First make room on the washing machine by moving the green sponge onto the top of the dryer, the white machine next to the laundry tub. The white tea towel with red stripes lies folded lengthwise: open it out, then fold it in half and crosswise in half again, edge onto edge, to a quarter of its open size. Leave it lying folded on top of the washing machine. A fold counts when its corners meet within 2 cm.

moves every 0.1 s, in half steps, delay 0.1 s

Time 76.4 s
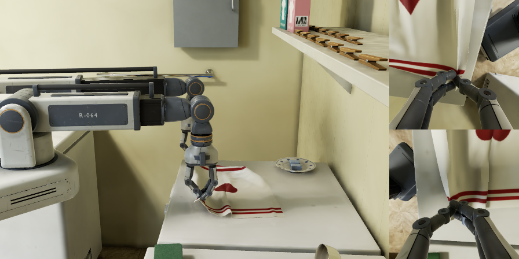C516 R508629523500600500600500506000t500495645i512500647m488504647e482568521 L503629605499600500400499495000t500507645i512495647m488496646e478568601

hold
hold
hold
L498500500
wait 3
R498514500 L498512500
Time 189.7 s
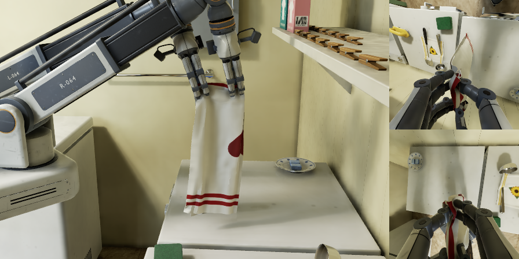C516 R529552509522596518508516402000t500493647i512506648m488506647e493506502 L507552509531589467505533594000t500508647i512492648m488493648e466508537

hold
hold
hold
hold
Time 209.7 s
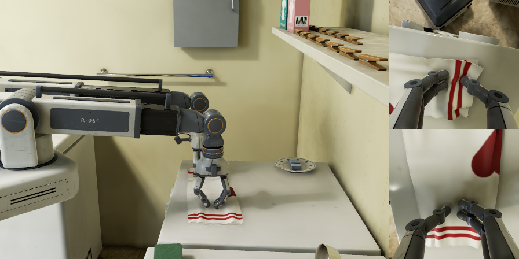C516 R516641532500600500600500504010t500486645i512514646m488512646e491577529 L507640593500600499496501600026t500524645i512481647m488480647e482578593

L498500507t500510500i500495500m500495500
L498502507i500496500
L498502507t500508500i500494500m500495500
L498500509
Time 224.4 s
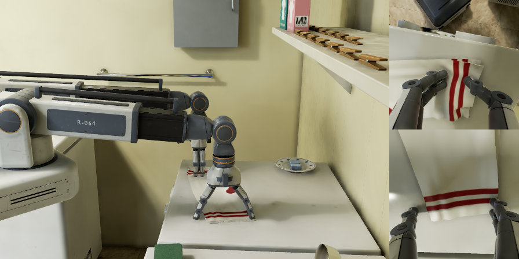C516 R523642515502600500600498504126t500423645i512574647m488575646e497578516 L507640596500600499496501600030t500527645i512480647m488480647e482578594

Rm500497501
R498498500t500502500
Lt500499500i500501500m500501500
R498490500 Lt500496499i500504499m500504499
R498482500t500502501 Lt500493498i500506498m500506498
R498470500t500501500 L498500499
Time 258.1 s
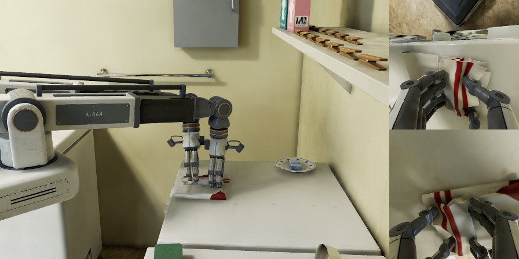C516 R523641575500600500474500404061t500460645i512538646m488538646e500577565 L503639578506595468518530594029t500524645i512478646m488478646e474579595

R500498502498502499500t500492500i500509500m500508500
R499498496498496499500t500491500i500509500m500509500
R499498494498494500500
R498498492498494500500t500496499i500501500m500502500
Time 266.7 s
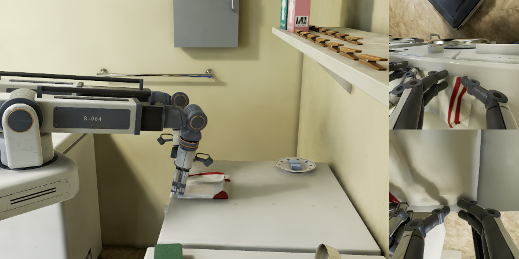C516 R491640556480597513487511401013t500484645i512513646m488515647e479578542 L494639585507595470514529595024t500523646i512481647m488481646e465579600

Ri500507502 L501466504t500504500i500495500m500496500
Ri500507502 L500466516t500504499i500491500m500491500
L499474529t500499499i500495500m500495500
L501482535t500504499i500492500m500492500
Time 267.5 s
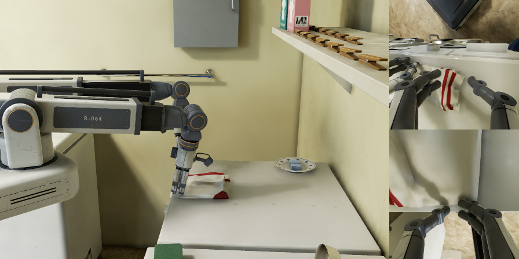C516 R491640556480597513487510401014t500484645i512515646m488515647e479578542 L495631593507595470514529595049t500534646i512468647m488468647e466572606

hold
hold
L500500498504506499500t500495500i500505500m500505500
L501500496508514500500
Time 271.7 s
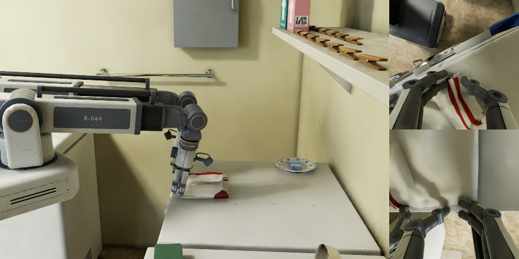C516 R491640556480597513487510401014t500484645i512515647m488515647e479578542 L495637588495600500556502583024t500521645i512480646m488480646e472576587

L499466513t500505500i500495500m500495500
L500472515t500510500i500489500m500489500
Ri500505502 L497480513t500510500i500490500m500490500
L498490509m500490500
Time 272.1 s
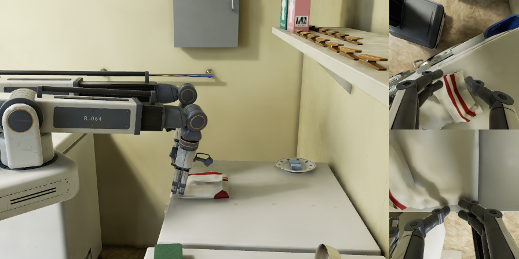C516 R491640556480597513487510401014t500484645i512516646m488515647e479578542 L495631591495600500556503583047t500533645i512468646m488468646e472570589

L500496506i500494500
L499498502
hold
hold
hold
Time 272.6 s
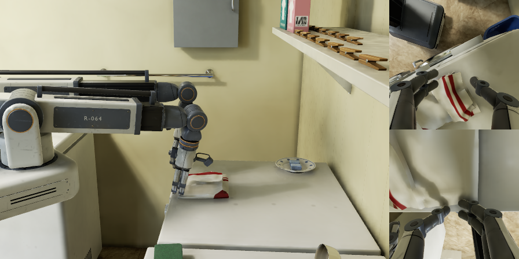C516 R491640556480597513487510401014t500484645i512515646m488515647e479578542 L494631591495600500556503583059t500539645i512463646m488462646e472570590

Ri500504502 L500498500497504497500
L500498502496508491500
L499500504492512485500
L499500504489516482500
L500500506488518478500
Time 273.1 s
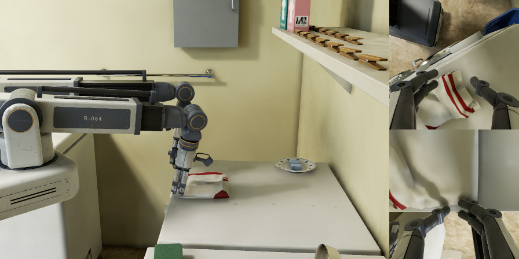C516 R491640556480597513487510401014t500484645i512515647m488515647e479578542 L495631592501600497561502580059t500539645i512463646m488462646e469570591

L500502508488520476500
L500502506488522476500
L500502506488522476500
L500502508486520477500
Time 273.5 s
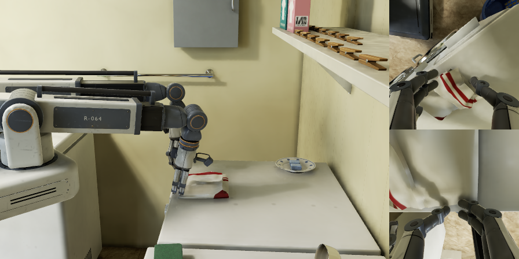C516 R491640556480597513487510401014t500484645i512515647m488515647e479578542 L496632593515598487572498570059t500539645i512463646m488462646e461572597

L502502508486520477500
L501502506488520476500
L501502506488518478500
L499500504492514484500
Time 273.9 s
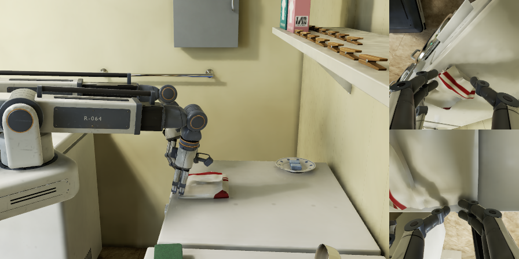C516 R491640556480597513487510401014t500484645i512515647m488515647e479578542 L496633594530592474581490557059t500539645i512463646m488462646e453576606

L499500504495510489500
hold
hold
Ri500504502
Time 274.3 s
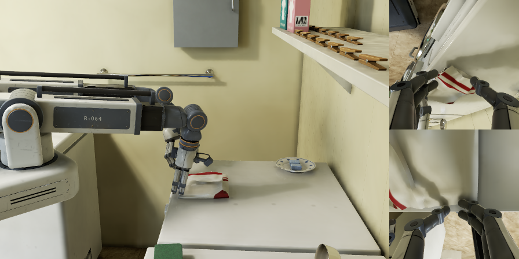C516 R491640556480597513487510401014t500484645i512515647m488515647e479578542 L497633594534589469584486553059t500539645i512463646m488462646e451577608

hold
L500498498
L503502489
L507506478
L510510475
L514510480498500500500
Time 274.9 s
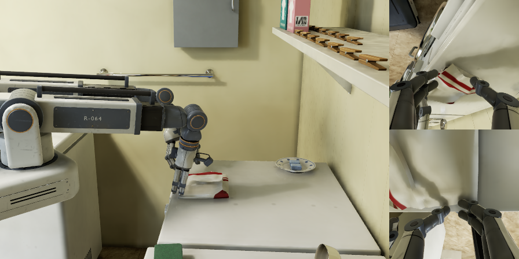C516 R491640556480597513487510401014t500484645i512515647m488515647e479578542 L498634592534589469584486553059t500539645i512463646m488462646e452578606

L515512488
L513514495
L510512499
L506508500
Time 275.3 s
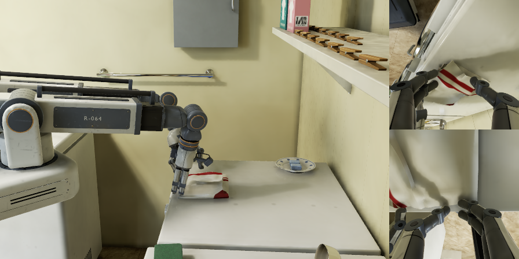C516 R491640556480597513487510401014t500484645i512515647m488515647e479578542 L501637589534589468584487553059t500539645i512463646m488462646e456581604

L502504501
hold
hold
hold
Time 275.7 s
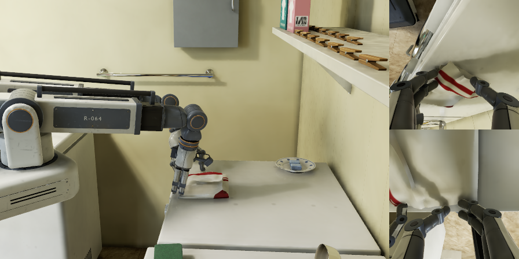C516 R491640556480597513487510401014t500484645i512515647m488515647e479578542 L502638590534589468584487553059t500539645i512462646m488462646e456582604

hold
L500500500
hold
Li500499501
Ri500504501
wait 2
L500502502
hold
L502502508
L502502514
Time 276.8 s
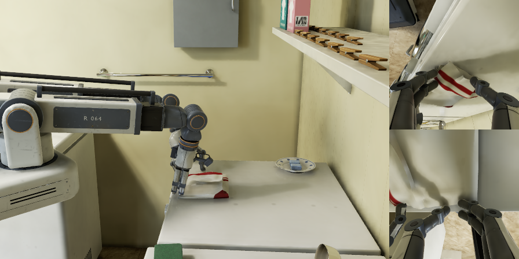C516 R491640556480597513487510401014t500484645i512515646m488515647e479578542 L502638590533589468584488553060t500539645i512461647m488462646e457582605

L502504518
L502504518
L502504518
L502504518i500502500
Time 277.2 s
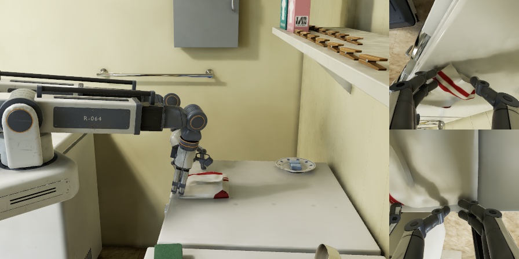C516 R491640556480597513487511401014t500484645i512515646m488515647e479578542 L503638593533589468584488553060t500539645i512460647m488462646e458582607

L502504514i500503500
L501502510
hold
Li500503500
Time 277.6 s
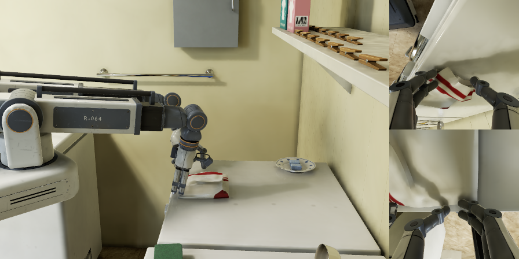C516 R491640556480597513487510401014t500484645i512515646m488515647e479578542 L503638595533589468584488553060t500539645i512461646m488462646e458582609

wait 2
L500496500i500503501
Ri500504502 L498490500
L494484500
L488478501i500499500
L482478502
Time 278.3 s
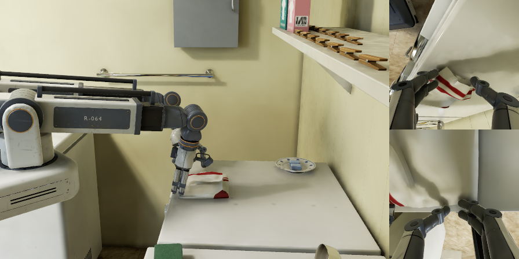C516 R491640556480597513487510401014t500484645i512515647m488515647e479578542 L503637595534589468584487553059t500539645i512464647m488462646e458581609

L478482503
L480488503
L486492502
L492496502
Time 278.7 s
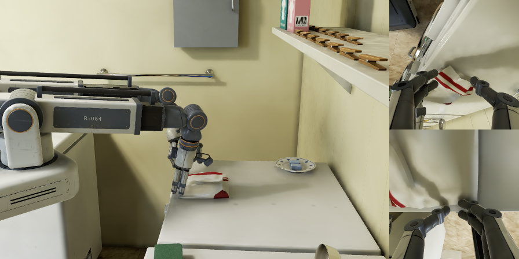C516 R491640556480597513487510401014t500484645i512515647m488515647e479578542 L499634596534589468584487553059t500539645i512462647m488462646e454578609

hold
hold
hold
R500498500 L497498495500496500500t500509500i500492499m500492500
R500494500 L492496492498490500500t500517500i500483499m500483500
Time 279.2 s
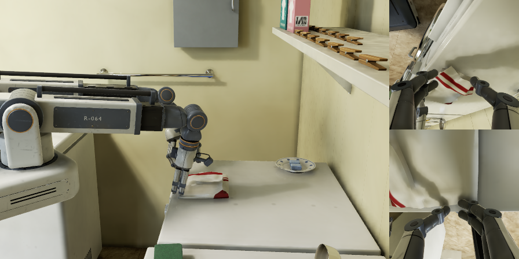C516 R491640556480597513487510401014t500484645i512515647m488515647e479578542 L498633596534589468584487553059t500539645i512462647m488462646e453578609

R498488500 L486494485497482503500t500523500i500476500m500476500
R498484500 L482492480495474503500t500519500i500479500m500479500
R500480498i500499500 L481492474493470504500t500512500
R500478494i500497499 L479494474491468506500t500508500
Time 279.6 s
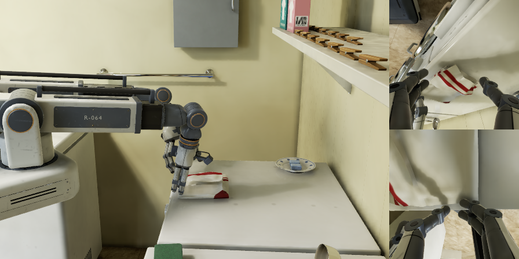C516 R491638556480597513487510401016t500484645i512518648m488515647e479576542 L496633593536588470577490563102t500560646i512440647m488441647e449577606

R499480488 L479496474491468506500
R499484482i500498499 L477498475493468506500i500499500
R500486475 L477498473493468504500t500499500
R499486473i500499499 L479498474493468504500t500499500
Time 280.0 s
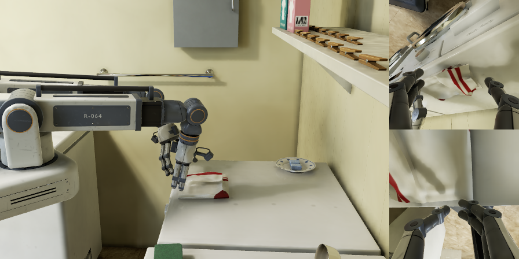C516 R491635554480597513487511401014t500484645i512516647m488515647e479574540 L492632588539588474560497580115t500567646i512435647m488435647e443577599

R499486473 L479500474493468506500
R499486473 L479500474491468506500
R499488471 L479500474493470504500
R499488473 L480500478493472504500
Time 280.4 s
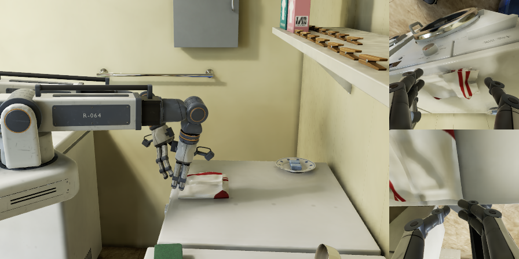C516 R491632548480597513487511401014t500484645i512515646m488515647e479571534 L488633582542588479537504593114t500566646i512435647m488435647e436577591

R499490482 L483500482495478503500
R499492488 L489498488497486503500
L495498495
L498498499500498500500
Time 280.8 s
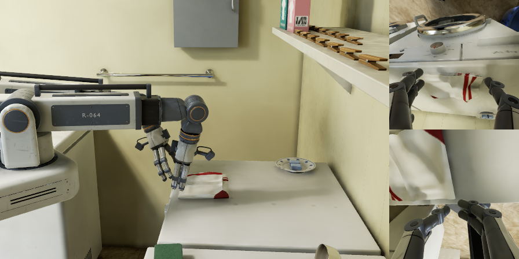C516 R492631544480597513487511401014t500484645i512515646m488515647e479570532 L485633579543589482524508597114t500566646i512435647m488435647e434577588

hold
hold
R500500506 L503498503500508498500t500496500i500504500m500504500
R502500514 L508498508501516498500t500488500i500512500m500512500
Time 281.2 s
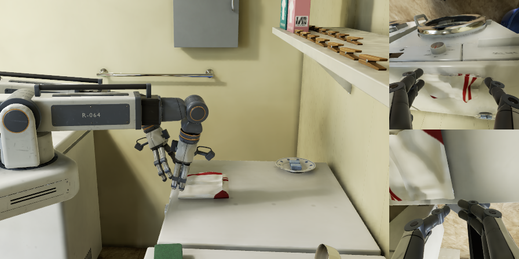C516 R491631544480597513487511401014t500484645i512515646m488515647e479570532 L485633579543589482523508597114t500566646i512435647m488435647e434577588

R504502524 L514498513505524495500
R505502530 L517498516506530492500t500491500i500511500m500511500
R506504533 L517500518506534490500t500495500i500512500m500511500
R504504534 L517500518506536490500t500496500i500512500m500512500
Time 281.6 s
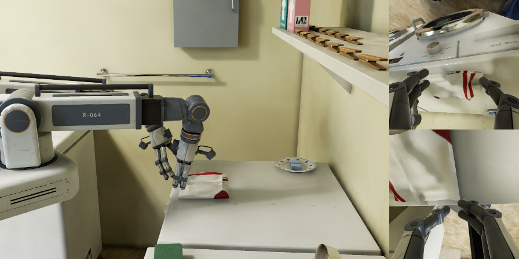C516 R492631548479597513487510401014t500484645i512515646m488515647e480571535 L488633581543588478539504592092t500555646i512446647m488447647e437577592

R504502534 L517498518506536490500t500495500i500512500m500512500
R506502533 L518498516506536492500t500493500i500505500m500505500
R506502533 L519498518506534492500t500491500i500505500m500505500
R504504532 L519498518504534493500t500491500
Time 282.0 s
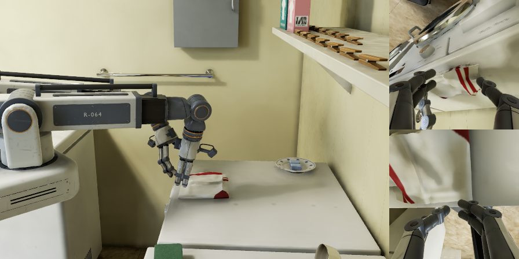C516 R494633555479597513487510401014t500484645i512515646m488515647e482572541 L492634584541586471562497579074t500550646i512459647m488459647e442579598

R504504532 L519498518506534490500t500502500i500501500m500501500
R506504532 L518500516506534490500t500498500i500505500m500505500
R504506526 L516502513504528493500t500500499i500501500m500501500
R502510518 L513506511503520495500t500494500i500503500m500503500
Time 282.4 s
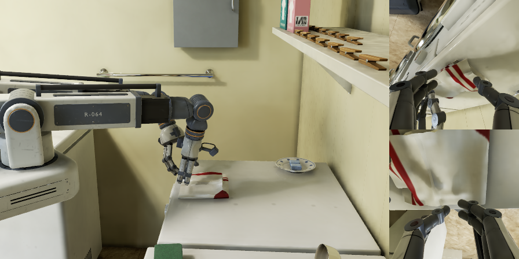C516 R495634562479597513487510401014t500484645i512515646m488515647e484573547 L496634588538585464579490561067t500545646i512461647m488461647e448579604

R501516510 L510512506501510498500t500497500i500499500m500499500
R499518502 L508514500i500501500m500501500
R498516500 L508512498t500498500i500499500m500499500
R498512499 L508508498
